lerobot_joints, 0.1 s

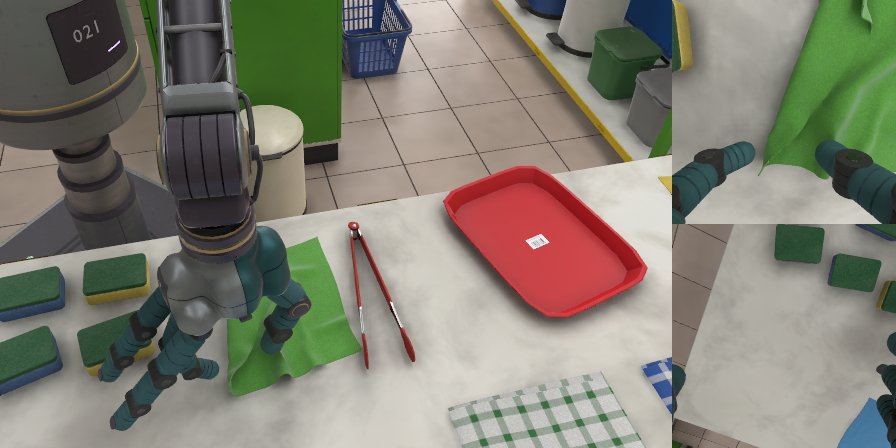R joints 43 26 3 97 -23 46 -96, 523 -664 276, 0 0 -100, 34 94 0, 202, tips 0 -119 232, 37 116 235, 0 116 235, -37 116 235. L joints -24 95 20 38 -43 63 -72, 741 -330 50, -1 -1 -100, 52 86 -2, 62, tips 0 47 231, 37 -162 208, 0 -43 234, -37 -164 207. Torso joints 237. Camera 1102 -657 797, -37 58 -72, 85 53 0
{"right_j1.pos": 42.9, "right_j2.pos": 26.0, "right_j3.pos": 3.0, "right_j4.pos": 97.3, "right_j5.pos": -23.2, "right_j6.pos": 45.5, "right_j7.pos": -95.8, "right_grip.pos": 100, "right_thumb_x.pos": 0.0, "right_thumb_y.pos": -119.1, "right_thumb_z.pos": 232.0, "right_index_x.pos": 36.8, "right_index_y.pos": 116.4, "right_index_z.pos": 234.7, "right_middle_x.pos": 0.0, "right_middle_y.pos": 116.4, "right_middle_z.pos": 234.7, "right_ring_x.pos": -36.8, "right_ring_y.pos": 116.4, "right_ring_z.pos": 234.7, "left_j1.pos": -24.2, "left_j2.pos": 95.4, "left_j3.pos": 20.4, "left_j4.pos": 38.1, "left_j5.pos": -42.9, "left_j6.pos": 63.5, "left_j7.pos": -71.6, "left_grip.pos": 31, "left_thumb_x.pos": 0.0, "left_thumb_y.pos": 47.4, "left_thumb_z.pos": 231.4, "left_index_x.pos": 36.8, "left_index_y.pos": -162.3, "left_index_z.pos": 208.2, "left_middle_x.pos": 0.0, "left_middle_y.pos": -42.6, "left_middle_z.pos": 233.6, "left_ring_x.pos": -36.8, "left_ring_y.pos": -163.6, "left_ring_z.pos": 207.3, "t1.pos": 236.7}

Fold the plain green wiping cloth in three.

{"right_j1.pos": 42.9, "right_j2.pos": 26.0, "right_j3.pos": 3.0, "right_j4.pos": 97.3, "right_j5.pos": -23.2, "right_j6.pos": 45.6, "right_j7.pos": -95.8, "right_grip.pos": 100, "right_thumb_x.pos": 0.0, "right_thumb_y.pos": -119.0, "right_thumb_z.pos": 232.1, "right_index_x.pos": 36.8, "right_index_y.pos": 116.3, "right_index_z.pos": 234.7, "right_middle_x.pos": 0.0, "right_middle_y.pos": 116.3, "right_middle_z.pos": 234.7, "right_ring_x.pos": -36.8, "right_ring_y.pos": 116.3, "right_ring_z.pos": 234.7, "left_j1.pos": -25.2, "left_j2.pos": 97.7, "left_j3.pos": 20.9, "left_j4.pos": 33.4, "left_j5.pos": -42.7, "left_j6.pos": 65.3, "left_j7.pos": -74.2, "left_grip.pos": 27, "left_thumb_x.pos": 0.0, "left_thumb_y.pos": 42.1, "left_thumb_z.pos": 230.5, "left_index_x.pos": 36.9, "left_index_y.pos": -161.2, "left_index_z.pos": 209.3, "left_middle_x.pos": 0.0, "left_middle_y.pos": -35.1, "left_middle_z.pos": 232.4, "left_ring_x.pos": -36.9, "left_ring_y.pos": -162.3, "left_ring_z.pos": 208.0, "t1.pos": 236.7}
